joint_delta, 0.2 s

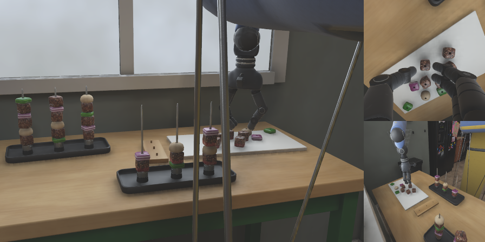R joints 80 40 -112 87 -62 -6 92, 777 -301 90, -1 0 -100, 71 70 0, 36, tips 0 -30 176, 15 29 178, -15 29 178. Torso joints 944. Camera -246 346 414, 89 -38 -26, -39 -92 2

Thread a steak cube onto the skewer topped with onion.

R494499499496507494496499t500500500i500499500m500500500
